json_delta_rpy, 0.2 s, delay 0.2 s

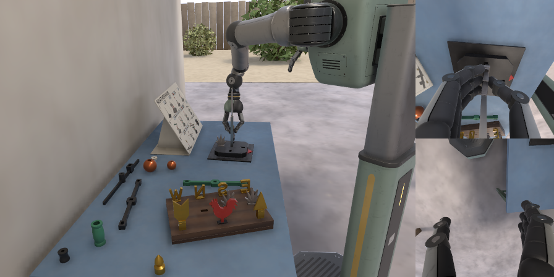R 459 -372 353, 0 0 -100, 76 65 0, 126, tips 0 -75 145, 23 74 147, 0 74 147, -23 74 147. L 569 33 97, -10 14 -99, -79 -61 0, 4, tips 0 13 145, 23 -9 146, 0 -9 147, -23 -10 146. Base. Camera -440 1050 609, 71 -60 -36, -65 -76 -2

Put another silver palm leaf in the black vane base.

{"left": {"position": {"x": 0.2, "y": -0.2, "z": -3.9}, "grip": 0.00}}
